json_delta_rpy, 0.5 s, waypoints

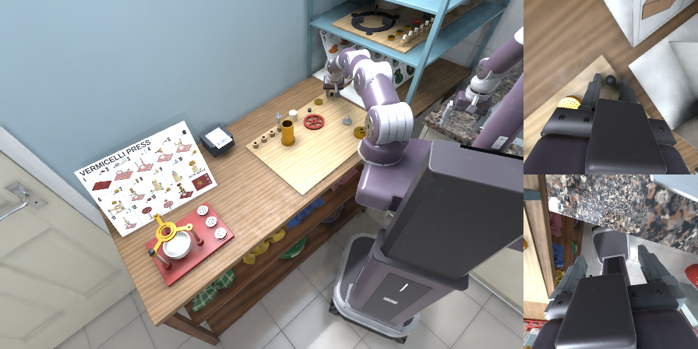R 371 -49 180, 0 0 -100, 0 -100 0, 94. L 619 475 28, 36 11 -93, 27 -96 -1, 35. Base. Camera -573 215 948, 51 33 -79, 41 -90 -12

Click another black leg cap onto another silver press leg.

{"right": {"position": {"x": 0.0, "y": -0.1, "z": -0.1}}, "left": {"position": {"x": -0.2, "y": 0.6, "z": -0.1}, "rotation": {"roll": 0.2, "pitch": -0.5, "yaw": 0.0}, "grip": 0.10}}
